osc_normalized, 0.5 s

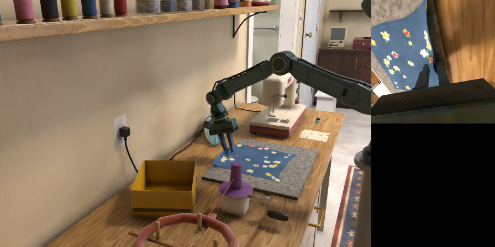R 545 -92 42, -30 1 -95, 95 -4 -30, 20. Camera 65 1157 608, 45 -83 -32, -88 -47 -3

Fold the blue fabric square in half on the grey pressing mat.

[0.049, -0.002, -0.009, 0.000, 0.000, 0.000, 1.00]
